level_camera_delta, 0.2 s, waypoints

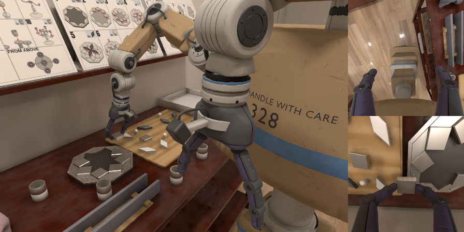R -224 440 820, -20 97 15, -60 0 -80, 37, tips 0 -27 146, 0 27 146. L 66 244 279, 0 100 0, -64 0 77, 126, tips 0 75 146, 0 -74 147. Base. Camera 1276, 0 40 92, 100 -1 0

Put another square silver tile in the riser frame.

R455515455500498501485t500507498i500489497 L500500500500500500500 B500500500
